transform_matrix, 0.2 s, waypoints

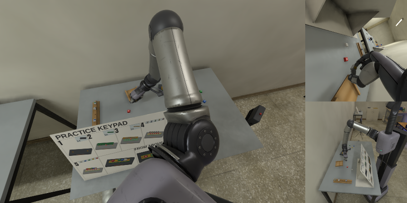R 408 -263 64, 24 8 -97, 23 96 14, 4, tips 15 27 90, 15 50 92, 5 37 56, -8 35 49. Base. Head -50 60. Camera 94 -53 676, 33 -38 -86, -76 -65 0
matrix: -0.942 0.233 0.241 0.408 0.259 0.962 0.083 -0.263 -0.213 0.141 -0.967 0.064; gripper: 0.004; thumb: 0.015 0.027 0.090; index: 0.015 0.050 0.092; middle: 0.005 0.037 0.056; ring: -0.008 0.035 0.049
base: 0.000 0.000 0.000
head: -0.865 1.039

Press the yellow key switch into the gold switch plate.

matrix: -0.984 0.006 0.180 0.383 0.027 0.993 0.113 -0.332 -0.178 0.116 -0.977 0.064; gripper: 0.000; thumb: 0.015 0.029 0.089; index: 0.016 0.047 0.090
